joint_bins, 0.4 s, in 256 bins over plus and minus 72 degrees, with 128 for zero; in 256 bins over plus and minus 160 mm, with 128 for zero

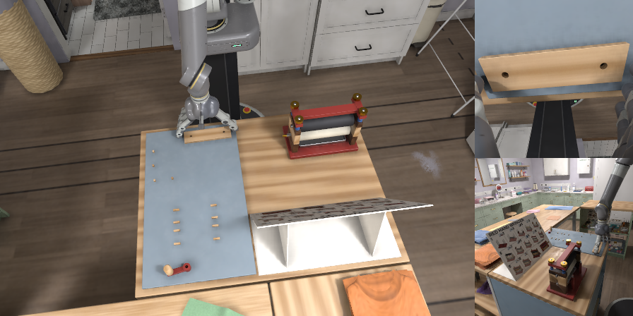R joints 1 25 -9 137 5 25 73, 400 -54 28, -5 1 -100, -15 -99 -1, 152, tips 0 -101 171, 30 100 173, 0 100 173, -30 100 173. Torso joints 805. Base. Camera 1213 -7 1055, -54 4 -84, 13 99 -4

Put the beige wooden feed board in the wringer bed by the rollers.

124 128 128 129 129 128 131 255 128 128 128 128 128 128 128 128 128 128 128 128 128 128 128 128
